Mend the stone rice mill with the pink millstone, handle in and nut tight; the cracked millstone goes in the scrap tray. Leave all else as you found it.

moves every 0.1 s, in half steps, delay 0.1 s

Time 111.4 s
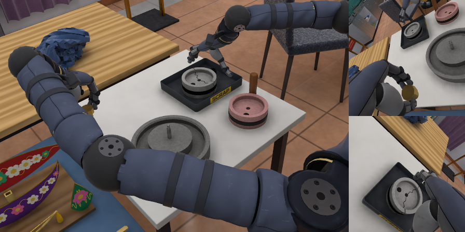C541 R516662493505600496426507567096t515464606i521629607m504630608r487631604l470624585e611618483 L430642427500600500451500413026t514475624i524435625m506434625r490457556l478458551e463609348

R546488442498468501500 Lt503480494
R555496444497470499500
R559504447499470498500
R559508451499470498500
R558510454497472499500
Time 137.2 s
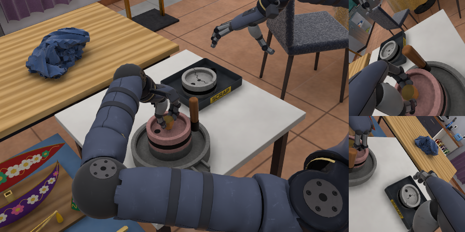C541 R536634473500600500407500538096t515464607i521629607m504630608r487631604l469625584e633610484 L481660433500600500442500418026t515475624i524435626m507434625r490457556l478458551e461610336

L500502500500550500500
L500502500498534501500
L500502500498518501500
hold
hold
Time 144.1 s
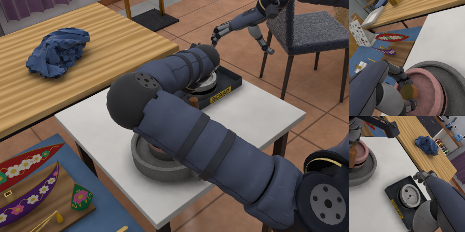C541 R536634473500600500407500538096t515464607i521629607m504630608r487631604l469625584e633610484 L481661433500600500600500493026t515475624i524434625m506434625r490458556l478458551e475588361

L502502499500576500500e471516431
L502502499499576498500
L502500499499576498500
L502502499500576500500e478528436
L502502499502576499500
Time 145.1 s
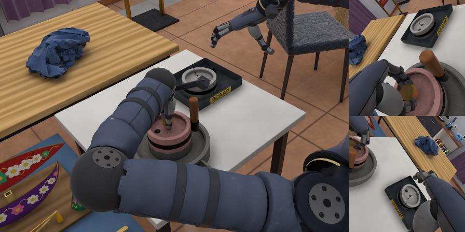C541 R536634473500600500407500538096t515464607i521629607m504630608r487631604l469625584e633611484 L481661433500600500507500400026t515475624i524434626m506434625r490457556l478458551e464601332

L499502498499576498500
L500502500499576498500
L500500500500576500500e495528541
L500500500500576500500
L500500500500564500500t501482495m500509497
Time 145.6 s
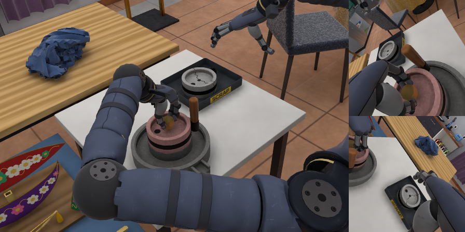C541 R536634473500600500407500538096t515464607i521629607m504630608r487631604l469625584e633610484 L481661433500600500440500420026t515475624i524434626m506434625r490457556l478458551e461611337

L500500500500546500500
L500500500500528500500
Lt501486497i499509497m500506498
hold
hold
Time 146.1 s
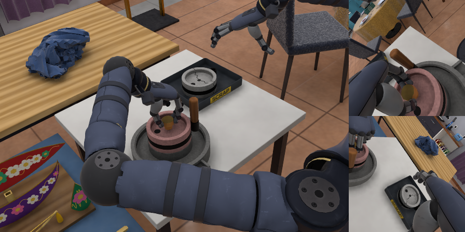C541 R536634473500600500407500538096t515464607i521629607m504630608r487631604l469625584e633610484 L481661433500600500415500447026t515475624i524435626m506434625r490457556l478458551e461614345

Lt500491499i499505499m500504499
Lt500498500i499501500m500501500
Lt500501500i500499500m500499500
Lt500502500i500498500m500498500
Lt500503500i500497500m500496500
Lt500505500i500493500m500494500r500500501l500500501
Lt500509500i500488500m500490500r500500503l501502503
Lt500506500r500501503l501502505
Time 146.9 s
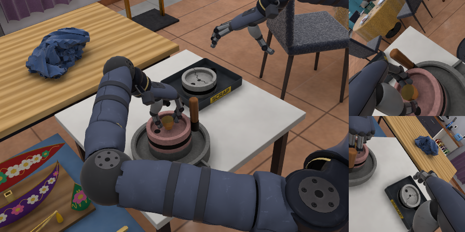C541 R536634473500600500407500538096t515464607i521629607m504630608r487631604l469625584e633610484 L481661433500600500415500447035t515479625i524430626m506429625r490457556l478458551e461614345

Li499495500m500495500r500502507l500501504
Ll500501502
Lr500500504l500500502
Lr500500502
L500498500500494500500r500500502l500500502
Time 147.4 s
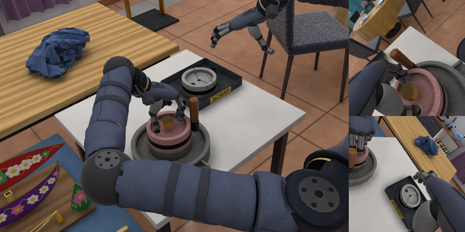C541 R536634473500600500407500538096t515464607i521629607m504630608r487631604l469625584e633610484 L481661433500600500415500447050t515486625i524421626m507421625r490459564l478461556e461614345

L500498500500474500500l500500502e498488478
L499500498500452500500
L499500498500430500500
L502500499500416500500e504466446
L502498499500416500500l501501501e511446458
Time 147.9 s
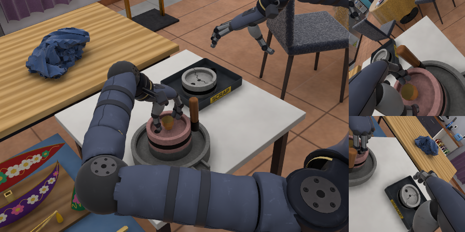C541 R536634473500600500407500538096t515464607i521629607m504630608r487631604l469625584e633610484 L481661433500600499437500422050t515486625i524421626m506421625r490459566l478460559e461611337

L502498499502420499500
L501498502502422499500
L500500500500424500500
L500500500498424501500e510470515
L501500502500420500500
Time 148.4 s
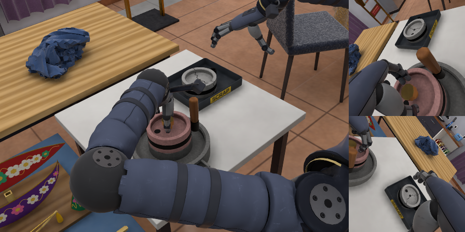C541 R536634473500600500407500538096t515464607i521629607m504630608r487631604l469625584e633610484 L481661433500600500507500400050t515486625i524421626m506421625r490460566l479461560e464598331

L501500502500416500500
L500498500500412500500
L501498502498408501500e528462575
L501500502498406501500
L500500500498406501500e538472587
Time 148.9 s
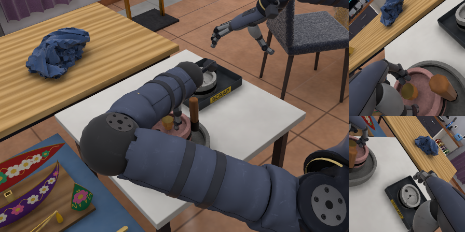C541 R536634472500600500407500538096t515464607i521629607m504630608r487631604l469625584e633610484 L481661433501600500576500435050t515486625i524421626m506421625r490460566l479461560e468591344

L500500500498406501500
L500500500498406501500
L502502499499406498500e536498576
L503500501499410498500
L503500501497430499500
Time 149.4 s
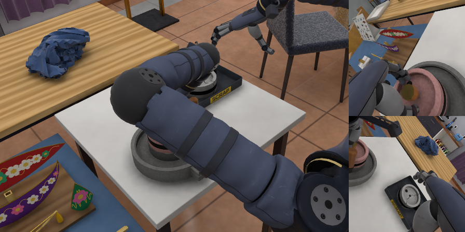C541 R536634473500600500407500538096t515464607i521629607m504630608r487631604l469625584e633610484 L481661433500600501599500517050t515486625i524421626m506421625r490460566l479461560e478587366

L502500499497454499500
L500500500500476500500
L500500500
hold
hold
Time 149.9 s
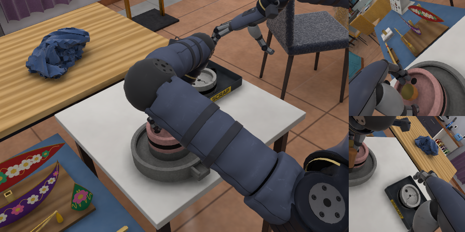C541 R536634473500600500407500538096t515464607i521629607m504630608r487631604l469625584e633610484 L481660433500600500585500553050t515486625i524421626m506421625r490460566l479461560e481589373

Lt500495500i500505500m500505500
hold
Lt500495500i500506500m500505500
Lt500495500i500507500m500505500
Lt500496500i500507500m500505500
Lt500496500i500507500m500505500
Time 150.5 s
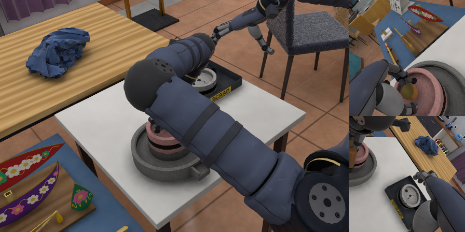C541 R536634473500600500407500538096t515464607i521629607m504630608r487631604l469625584e633610484 L481661433500600500585500553037t515480625i524428626m506427625r490460566l479461560e481589373

Lt500495500m500505500
Lt500495500i500501499m500505500
Lt500499500i500504499m500501500
Lt500491498i499508498m500504498r500500499l500499499
Lt501484496i499512498m499507497r500500497l500500497
Lt501486496i499510497l501500497
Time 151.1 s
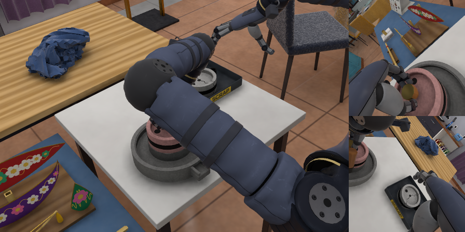C541 R536634473500600500407500538096t515464607i521629607m504630608r487631604l469625584e633610484 L481660433500600500585500553028t515476625i524433626m506432626r490460566l479461560e481589373

Lt501485496i498511497m500508497r500500497l501500497
Lt501485496r500500497l501500497
Lt501484496
Lr500500497l500500498
Ll500500498
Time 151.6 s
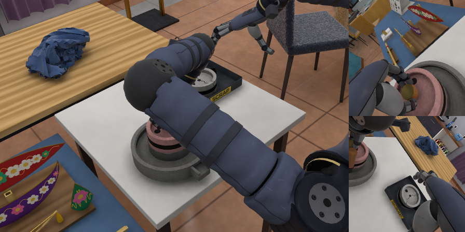C541 R536634473500600500407500538096t515464607i521629607m504630608r487631604l469625584e633610484 L481661433500600500585500553026t515475624i524434626m506433625r490460561l480461555e481589373

Lt501482495i498512497m499509497r500499497l500500498
L502500499t502480495i498513497l500499498
L502502499500504500500t502480494i498513496m500510496r500499498
L502502499500520500500m500510497
L502502499500538500500r499499499l500499499
L500502500499556498500e485488465
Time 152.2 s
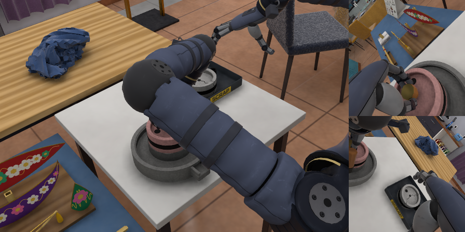C541 R536634473500600500407500538096t515464607i521629607m504630608r487631604l469625584e633610484 L481661433499600500590501544026t516474624i524434626m506433625r490459557l479460552e480589372

L500502500499570498500
L502502499500576500500t500480494r500499499l500499500
L502500499500576500500
L500502500500576500500e471504435
L502502499502576499500
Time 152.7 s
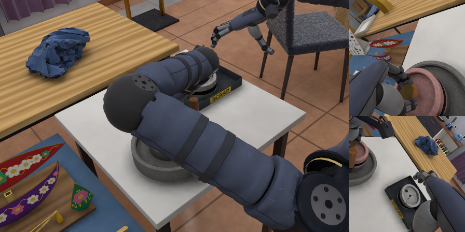C541 R536634473500600500407500538096t515464607i521629607m504630608r487631604l469625584e633610484 L481661433500600500598500480026t516474624i524434626m506434625r490457556l478458551e474587360

L502500499502576499500
L500502500500576500500e472524430
L502502499500576500500
L502500499500576500500
L500502500501576497500e482528445
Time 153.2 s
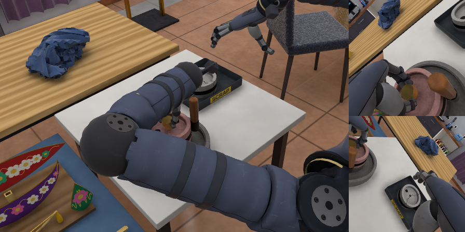C541 R536634473500600500407500538096t515464607i521629607m504630608r487631604l469625584e633611484 L481661433499600500561500421026t515474624i524434626m506434625r490457556l478458551e467592342

L499502498501576497500
L501500497500576500500
L501502497500576500500
L499502498500576500500
L499500498500576500500
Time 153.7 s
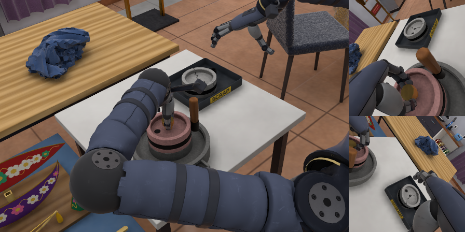C541 R536634473500600500407500538096t515464607i521629607m504630608r487631604l469625584e633610484 L481661433500600500494500400026t515475624i524434626m506434625r490457556l478458551e463601331

L499502498499576498500
L499502498499576498500e494534532
L500500500500578500500
L500500500500574500500
L500500500500558500500
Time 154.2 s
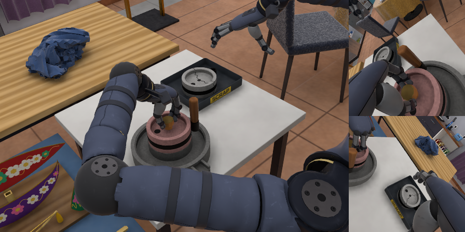C541 R536634473500600500407500538096t515464607i521629607m504630608r487631604l469625584e633611484 L481661433500600500430500428026t515475624i524434625m506434625r490457556l478458551e461611338

L500500500500538500500
L500500500500520500500e502498518
hold
hold
hold
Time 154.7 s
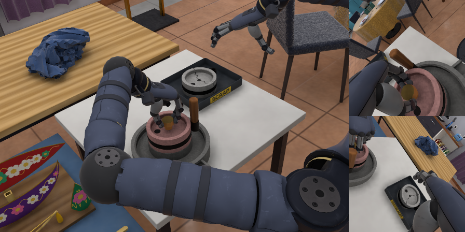C541 R536634473500600500407500538096t515464607i521629607m504630608r487631604l469625584e633610484 L481661433500600500415500448026t515475624i524435625m506434625r490457556l478458551e461613345

Lt501485496i499509498m500507497
Lt500496499i500503499m500502499
Lt500501500i500499500m500499500
Lt500502500i500498500m500498500
Lt500503500i499496500m500497500
Lt500504500i499495500m500495500r500500501
Lt500510500i500488500m500489500r500502503l500500503
Lt500507500i500491500r500502506l501502505
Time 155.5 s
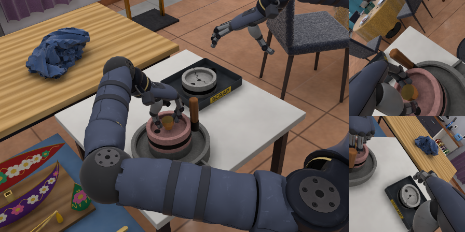C541 R536634473500600500407500538096t515464607i521629607m504630608r487631604l469625584e633610484 L481661433500600500415500447036t515480624i523429626m506429625r490458557l478458551e461613345

Lr500501504l500501503
Ll501502505
Lr500500502
hold
L500500500500494500500m501500500r500500502l500500502
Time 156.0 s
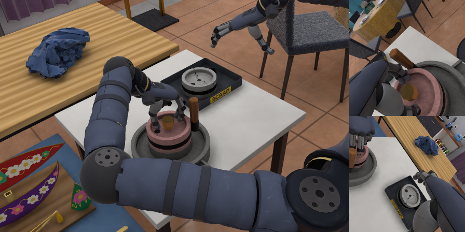C541 R536634473500600500407500538096t515464607i521629607m504630608r487631604l469625584e633610484 L481661433500600500415500447050t515486624i524421626m506421625r490459563l479461558e461613345

L500498500500476500500r500500502
L500498500500454500500r500500502
L499500498500432500500r500500502e499478449
L499500498500418500500
L502498499500418500500e510452456
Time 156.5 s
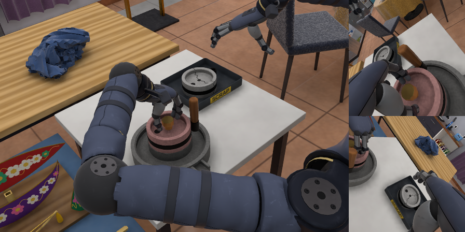C541 R536634473500600500407500538096t515464607i521629607m504630608r487631604l469625584e633610484 L481661433500600499443500418050t515486624i524421626m507421625r490459566l479461560e461611338

L503498501502422499500
L501498502501426502500
L500500500500428500500
L500500500500426500500e511466510
L500500500500422500500
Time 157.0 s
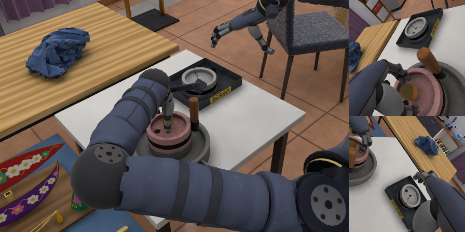C541 R536634473500600500407500538096t515464607i521629607m504630608r487631604l469625584e633611484 L481661433500600500510500401050t515486624i524421626m507421625r490459566l479461560e464598331

L500498500500418500500
L501500502500412500500
L501500502500408500500
L501500502500406500500e532464581
L500500500498406501500
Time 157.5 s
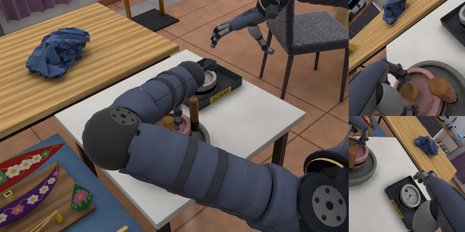C541 R536634473500600500407500538096t515464607i521629607m504630608r487631604l469625584e633610484 L481661433500600501578500438050t515486624i524421626m507421625r490459566l479461560e468591343

L500500500498406501500
L501500502497406499500e539488584
L503500501497406499500
L502500499497408499500
L502502499499424498500e526510552
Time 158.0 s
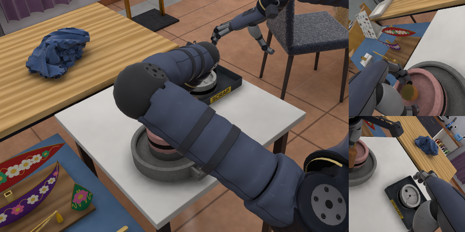C541 R536634473500600500407500538096t515464607i521629607m504630608r487631604l469625584e633610484 L481661433500600500598500521050t515486624i524421626m507421625r490459566l479461560e478586365

L502502499500446500500
L502500499500470500500
hold
L500500500
hold
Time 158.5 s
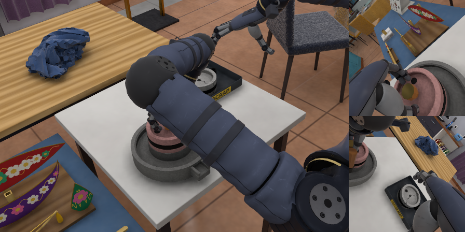C541 R536634473500600500407500538096t515464607i521629607m504630608r487631604l469625584e633610484 L481661433500600500585500553050t515486624i524421626m507421625r490459566l479461560e482587373

Lt500497500i500503500m500503500
Lt500495500i500505500m500505500
Lt500495500i500506500m500505500
Lt500496500i500506500m500505500
Lt500496500i500506500m500505500
Lt500496500i500506500m500505500
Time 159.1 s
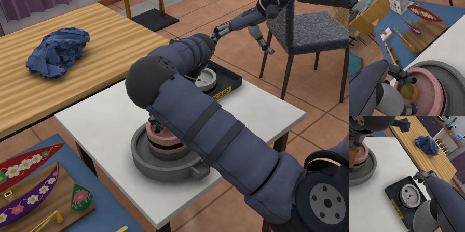C541 R536634473500600500407500538096t515464607i521629607m504630608r487631604l469625584e633610484 L481661433500600500585500553038t515480624i524428626m507427625r490459566l479461560e482588373

Lt500496500i500506500m500505500
Lt500496500i500501500m500505500
Lt500496500m500505500
Lt500499499i500504499m500501499
Lt500492498i499508498m499504498r500500499l500500499
Lt501486497i499511498m499507497r500500497l501500497
Lt501485496i499510497m499508497
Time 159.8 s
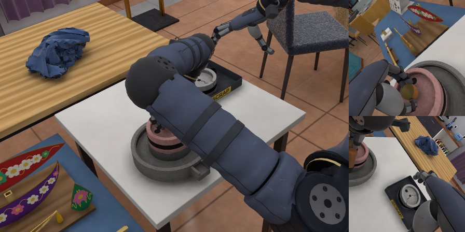C541 R536634473500600500407500538096t515464607i521629607m504630608r487631604l469625584e633610484 L481661433500600500585500553029t515476624i524433626m507432625r490459566l479461560e482588373

Lr500500497l501500497
Lt501485496i498510497m500508497r500500497l500500497
hold
Lt501485496r500500497l500500498
Lt501484496i499511497l500499498
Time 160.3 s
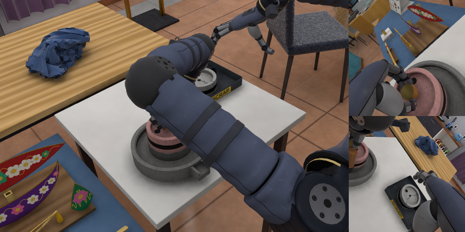C541 R536634473500600500407500538096t515464607i521629607m504630608r487631604l469625584e633610484 L481661433500600500585500553026t515475624i524433625m506433625r490460561l479461555e482588373

Lt501483496m500509497r500499497l500499498
L500500500t501482495i498512497l500499498
L500500500500514500500r500499498
L500502500500532500500r500499498l500499499
L500502500500552500500
